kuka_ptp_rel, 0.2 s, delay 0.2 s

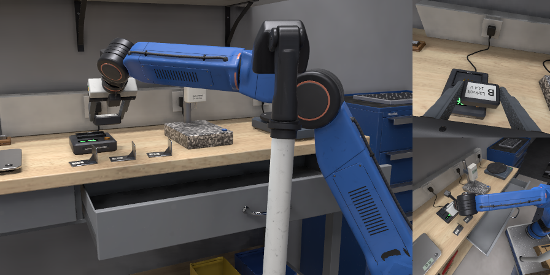R joints -89 23 63 -39 58 -125, 428 834 1011, 55 56 -63, 71 -70 -1, 80. Camera -622 91 1214, 91 36 -21, 36 -93 -1

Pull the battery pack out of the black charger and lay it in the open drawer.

PTP_REL {A1 -1.06, A2 -4.68, A3 6.31, A4 -0.88, A5 0.01, A6 2.24}
GRIP(69.5)
